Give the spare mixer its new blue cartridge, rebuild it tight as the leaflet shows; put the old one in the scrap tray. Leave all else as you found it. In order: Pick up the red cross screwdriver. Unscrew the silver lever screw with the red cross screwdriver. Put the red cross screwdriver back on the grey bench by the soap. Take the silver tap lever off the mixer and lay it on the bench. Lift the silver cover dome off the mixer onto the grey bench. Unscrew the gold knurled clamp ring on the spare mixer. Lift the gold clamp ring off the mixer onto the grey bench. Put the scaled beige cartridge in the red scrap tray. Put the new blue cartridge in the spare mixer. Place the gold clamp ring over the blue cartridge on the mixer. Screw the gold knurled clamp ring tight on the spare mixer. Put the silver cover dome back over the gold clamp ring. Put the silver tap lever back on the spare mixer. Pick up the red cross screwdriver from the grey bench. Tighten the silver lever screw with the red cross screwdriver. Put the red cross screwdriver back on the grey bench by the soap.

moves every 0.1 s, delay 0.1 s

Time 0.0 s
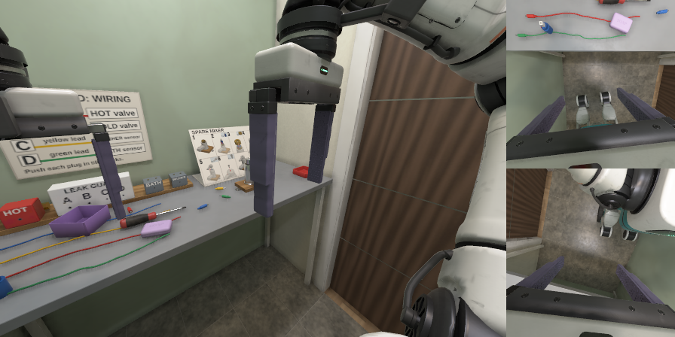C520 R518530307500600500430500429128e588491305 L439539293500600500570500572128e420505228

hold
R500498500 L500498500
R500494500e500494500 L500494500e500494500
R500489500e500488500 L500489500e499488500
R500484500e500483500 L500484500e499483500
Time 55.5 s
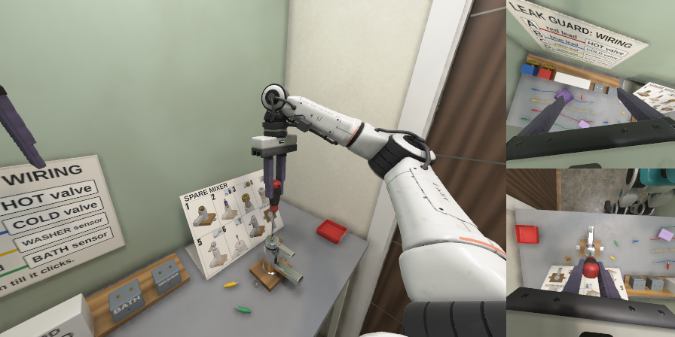C520 R519560362502600496416500446031e578524334 L403526303484595527541481589128e416503221

R500500500500553500500e505497497
R500499500500553501500e505499497
R499499500500553501500e505501498
R499500500500554500500e504500498
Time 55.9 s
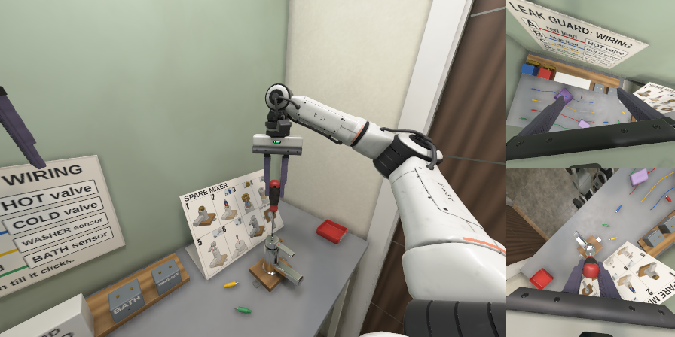C520 R518560362497600496406499534031e581524333 L403526302484595527541482589128e416503221

R499500500500554500500e503499498
R500500501500554500500e504500498
R500500501500554500500e503500499
R500501500500553500500e503500498
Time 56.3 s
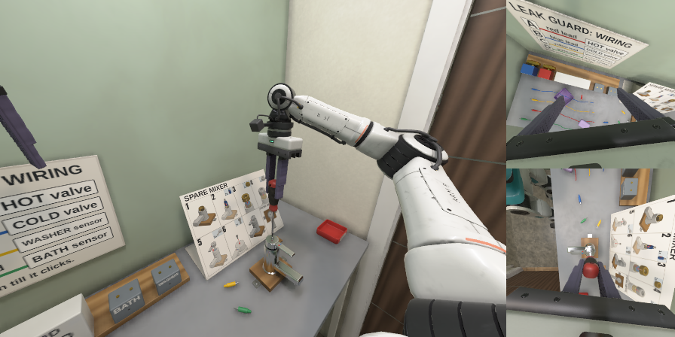C520 R518561362496600499453499588031e582524332 L403526303484595527541481589128e416503221

R500500500500553500500e503499498
R500499501500554501500e502498499
R500500501500554501500e501498499
R501501500500554500500e500498499
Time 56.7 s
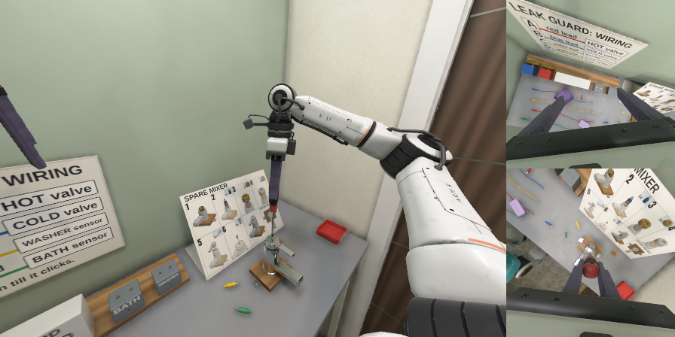C520 R518561363496600502533499594031e583523332 L403526303484595527541481589128e415503221

R500500500500554500500e499496499
R500499500500554500500
R501499500500554500500
R501499500500553500500
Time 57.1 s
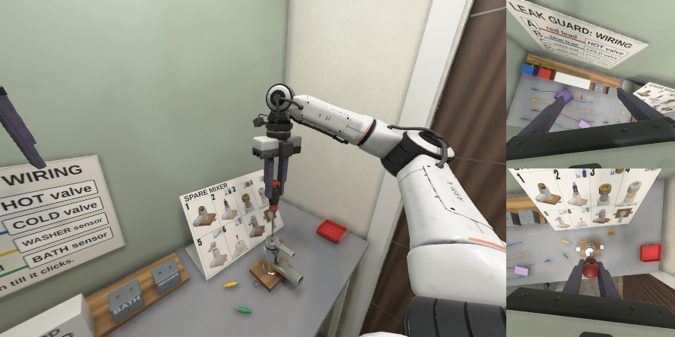C520 R518561363499600504592499539031e583522331 L403526303484595527541481589128e416503221

R501500500500553500500e497493499
R500500500500553500500
R500499500500548500500
R500500500500541500500
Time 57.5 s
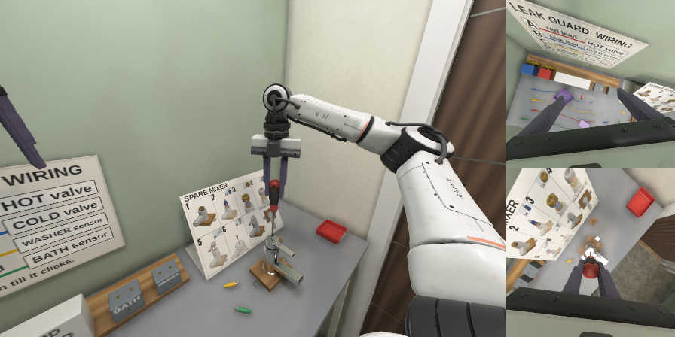C520 R519561363503600504588500453031e581520331 L403526303484595527541481589128e415503221

R500500500500529500500
R500499500500518500500
R500499499500509500500
hold
